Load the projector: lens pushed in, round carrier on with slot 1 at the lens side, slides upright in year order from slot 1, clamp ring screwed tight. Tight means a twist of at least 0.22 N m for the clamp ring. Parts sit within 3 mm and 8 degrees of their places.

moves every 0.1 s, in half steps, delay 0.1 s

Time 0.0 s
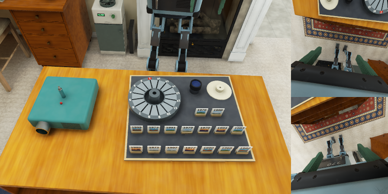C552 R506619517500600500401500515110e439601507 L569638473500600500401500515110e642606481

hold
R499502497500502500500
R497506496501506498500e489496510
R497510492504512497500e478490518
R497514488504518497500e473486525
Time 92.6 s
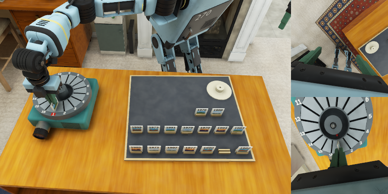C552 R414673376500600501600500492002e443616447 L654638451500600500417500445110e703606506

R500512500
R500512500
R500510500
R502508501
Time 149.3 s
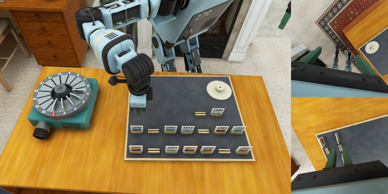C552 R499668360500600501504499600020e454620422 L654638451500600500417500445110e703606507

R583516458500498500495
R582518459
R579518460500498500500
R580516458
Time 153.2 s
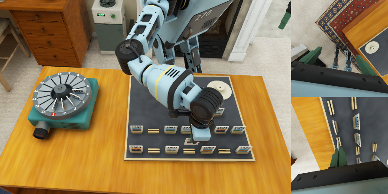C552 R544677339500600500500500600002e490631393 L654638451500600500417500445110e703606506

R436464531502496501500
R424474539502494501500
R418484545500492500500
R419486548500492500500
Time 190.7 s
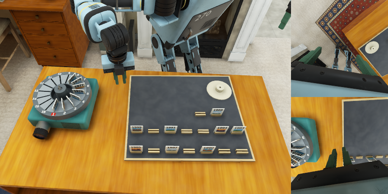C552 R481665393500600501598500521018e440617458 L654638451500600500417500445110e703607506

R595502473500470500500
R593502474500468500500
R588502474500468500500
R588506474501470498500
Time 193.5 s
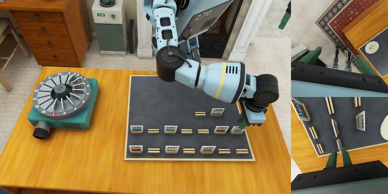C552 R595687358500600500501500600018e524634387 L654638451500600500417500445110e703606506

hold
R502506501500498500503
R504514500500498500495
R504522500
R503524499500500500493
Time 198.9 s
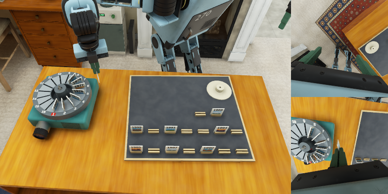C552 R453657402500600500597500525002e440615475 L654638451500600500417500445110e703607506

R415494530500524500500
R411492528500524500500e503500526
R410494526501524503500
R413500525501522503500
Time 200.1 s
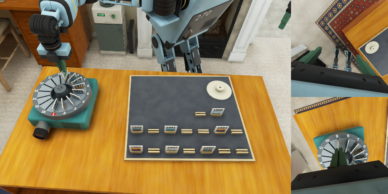C552 R417668413501600500600499492002e441618485 L654638451500600500417500445110e703606506

hold
hold
R500506500
R499510502
R499510502
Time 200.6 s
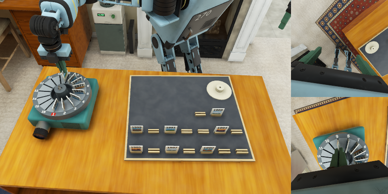C552 R417669413501600500600499492002e441618486 L654638451500600500417500445110e703606506

R500508500
hold
hold
R498500499
hold
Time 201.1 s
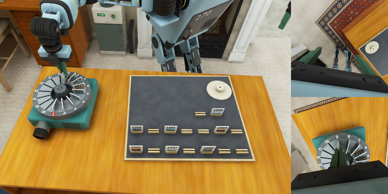C552 R417670413501600500600499492002e441619486 L654638451500600500417500445110e703606506

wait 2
R500502500
hold
R500504500e500510500
R500506500
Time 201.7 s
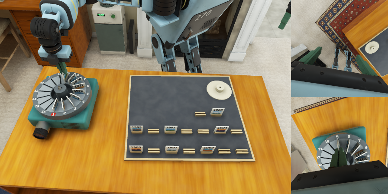C552 R417670413501600500600499492002e441619486 L654638451500600500417500445110e703606506

R500506500
R500506500
R500508500
R500510500
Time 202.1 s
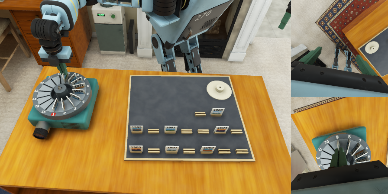C552 R417672413501600500600500492002e441620486 L654638451500600500417500445110e703607506

R500512500
R500512500
R500510500
R500510500
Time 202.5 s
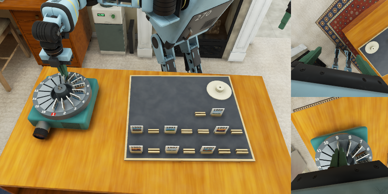C552 R417674413501600500600499492002e441621486 L654638451500600500417500445110e703607506

R500512500
R500510500
R500508500
R500506500
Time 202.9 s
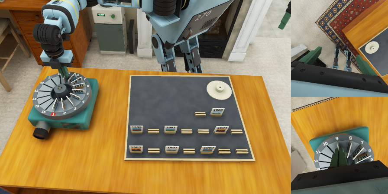C552 R417676413501600500600499492002e441621486 L654638451500600500417500445110e703607506

R500504500
hold
hold
R500500500500500500514
R500500500500500500508
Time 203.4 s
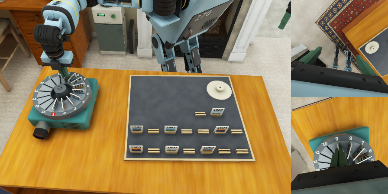C552 R417677413501600500600500492002e441622486 L654638451500600500417500445110e703607506

hold
hold
hold
hold
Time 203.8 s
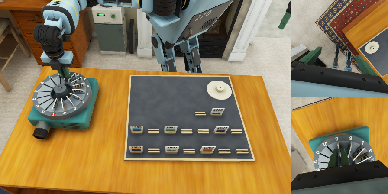C552 R417677413501600500600499492010e441622486 L654638451500600500417500445110e703607506

hold
hold
R500490500
R502478501
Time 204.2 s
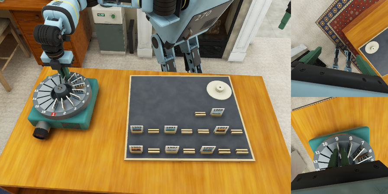C552 R417677413501600500600499492010e441622486 L654638451500600500417500445110e703607506

R502460501e500490500
R504446497500496500500
R511444486500490500500
R522452473500484500505
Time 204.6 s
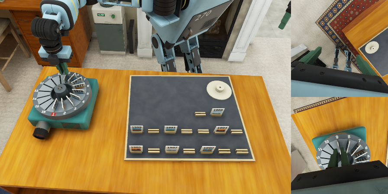C552 R417669412500600500600500493010e441619486 L654638451500600500417500445110e703606506

R536470457500476500500e494492466
R547490449500470500500
R554502444500468500500
R555506445500466500500e497504452
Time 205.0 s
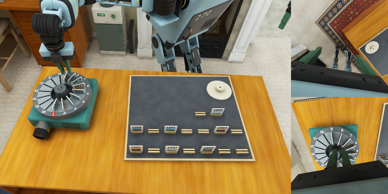C552 R424662404500600500599500510015e440616479 L654638451500600500417500445110e703606506

R559506442500464500500
R561508443500464500500
R560508444500466500500e499504446
R557508445500466500505
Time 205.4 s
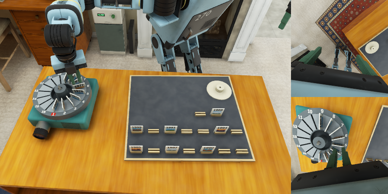C552 R437664392500600501593500536015e439617468 L654638451500600500417500445110e703607506

R556508447500466500500
R558510448500464500500e507506444
R558508448498464499500
R556510447499466497500
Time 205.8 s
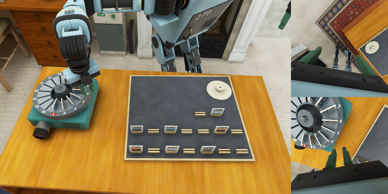C552 R450665381500600501581500559020e440617456 L654638451500600500417500445110e703606507

R555514446500466500500
R557516445500466500503e518510440
R557518445500466500500
R555518445500464500495
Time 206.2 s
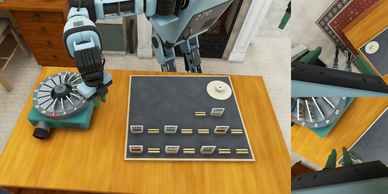C552 R462668369500600501563500578023e444619443 L654638451500600500417500445110e703607506

R555516442498464499500
R555514440498466499500
R556514443500466500500
R557516445500464500500
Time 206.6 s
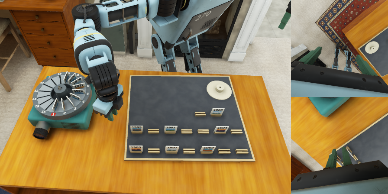C552 R474672357500600500541499591018e450620429 L654638451500600500417500445110e703607506

R557518445500464500500
R555518445497466501500
R550524451497470501500
R543532461500474500500e537506460
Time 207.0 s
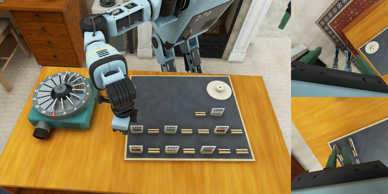C552 R486676345500600501515499599018e459623416 L654638451500600500417500445110e703607506

R528540474500482500500
R517544484498490499500
R507540495500496500500
R504526497
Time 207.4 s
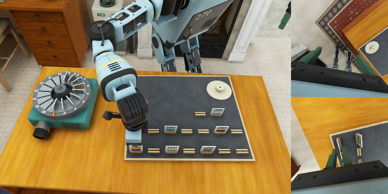C552 R493684338500600501501499600018e465625410 L654638451500600500417500445110e703606507

R500512500
hold
hold
R497510501498500499503
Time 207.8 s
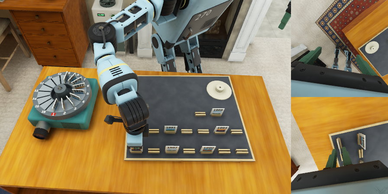C552 R494687338500600501500499600018e465626409 L654638451500600500417500445110e703606507

R495522502497500501495
R496526503
R500524500500500500494
R500520500
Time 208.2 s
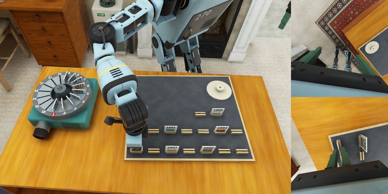C552 R493691339499600499500501600013e465626410 L654638451500600500417500445110e703606507

R500514500
R500508500
hold
R500500500
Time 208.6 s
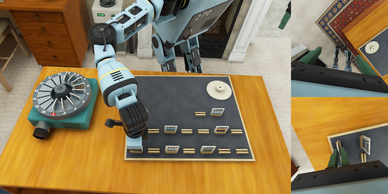C552 R493694338500600500500500600011e465627410 L654638451500600500417500445110e703606507

R500498500500500500489
hold
hold
R500500500
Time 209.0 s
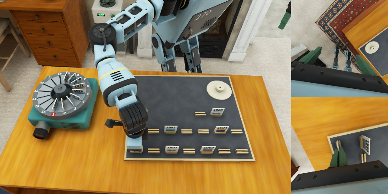C552 R493694338500600500500500600002e465627410 L654638451500600500417500445110e703606507

hold
hold
R500492500
R498480499
R497458501
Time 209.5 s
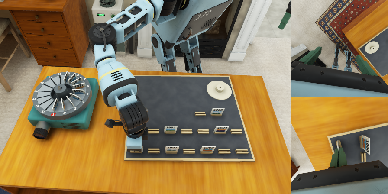C552 R493693338500600500500500600002e465627410 L654638451500600500417500445110e703606507

R497440501
R496428500
R494422504500502500500
R483430516500508500500
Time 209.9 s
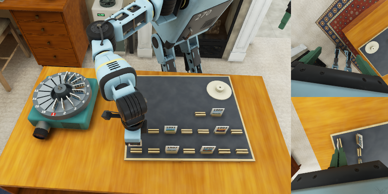C552 R492680338500600499501501600002e464625410 L654638451500600500417500445110e703606507

R470442530500514500500
R455456543500520500500
R445468555503524499500
R437472561503528499500e454496560
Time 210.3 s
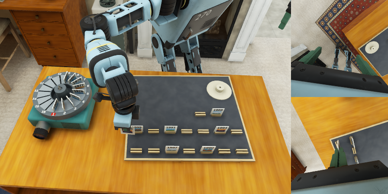C552 R485668346500600499512501599002e459622416 L654638451500600500417500445110e703606507

R434472559500530500500
R432474558500530500500
R428474557500530500500e466498561
R428478558503530499500
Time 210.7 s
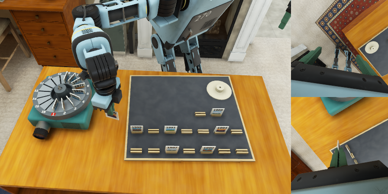C552 R470662359500600499534501594002e449620430 L654638451500600500417500445110e703607506

R432478558503528499500
R434482564502528501500
R436482565500530500500e479480572
R431488565500530500500e484464574
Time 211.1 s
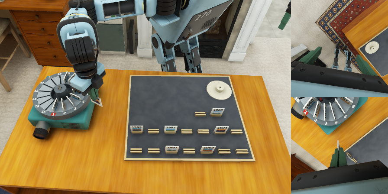C552 R453657373500600500556500583002e442618448 L654638451500600500417500445110e703606506

R429494559502530501500
R430498557500530500500
R430500557500530500500
R428500561500530500500
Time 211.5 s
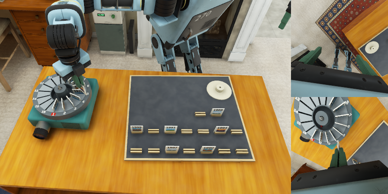C552 R440656385500600500571500570002e440614459 L654638451500600500417500445110e703607506

R430498562502530501500e496500554
R431496565502530501500
R431496565500530500500
R434500564500530500500
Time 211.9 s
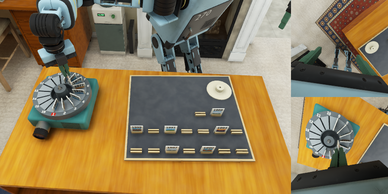C552 R425656398500600501585500552002e440613471 L654638451500600500417500445110e703606507

R439504557500528500500e504504538
R447518546502524501500
R457534535502518501500
R472544522500510500500
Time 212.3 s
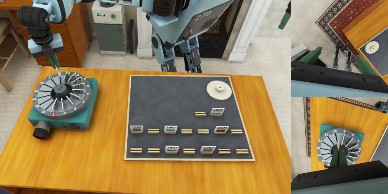C552 R413658410500600501594499535002e440614480 L654638451500600500417500445110e703607506

R487550514500506500500
R497542505e498522508
R502528501
R501514498
